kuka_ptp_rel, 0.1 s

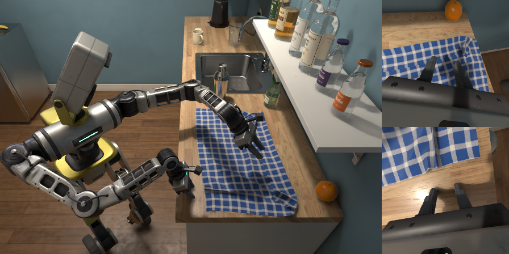R joints 74 -15 -68 67 -126 87 28, 469 192 925, 27 28 -92, 72 -69 0, 39. L joints 94 66 -79 88 59 -72 -133, 590 451 1044, 65 27 -71, 38 -92 0, 40. Torso joints 357. Camera 859 -202 1775, -52 52 -68, 71 71 0

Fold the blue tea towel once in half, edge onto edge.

R: PTP_REL {A1 1.39, A2 -0.98, A3 0.72, A4 -2.06, A5 0.67, A6 0.18, A7 -0.92}
R: GRIP(39.2)
L: PTP_REL {A1 -0.76, A2 -2.00, A3 -0.15, A4 -2.78, A5 -0.28, A6 1.48, A7 -0.76}
L: GRIP(42.6)
